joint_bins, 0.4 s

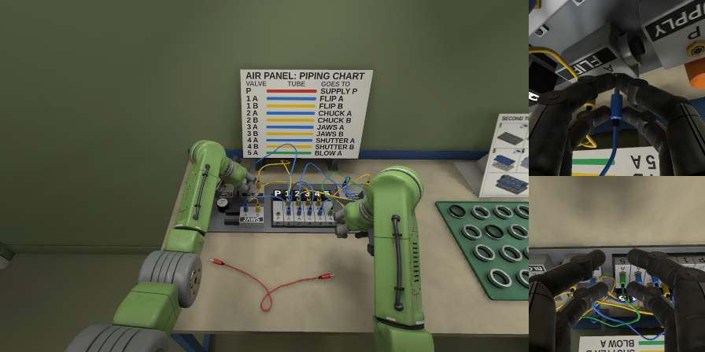R joints 5 -39 90 69 49 -130 -48, 488 -227 161, 31 1 -95, 0 100 1, 19, tips 18 -18 146, 18 18 146, -18 17 147, -18 -17 147. L joints -5 29 22 53 44 -93 -92, 724 67 84, 42 -32 -85, 58 81 -2, 0, tips 18 5 146, 18 -8 146, -18 -13 146, -18 12 146. Torso joints 775. Base. Head 0 46. Camera 115 0 743, 70 0 -72, 0 -100 0

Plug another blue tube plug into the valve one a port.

128 128 128 128 128 128 128 39 128 128 128 128 128 128 128 128 128 128 128 128 128 127 126 127 127 132 125 0 128 128 128 128 128 128 128 128 128 128 128 128 128 128 128 128 128 128
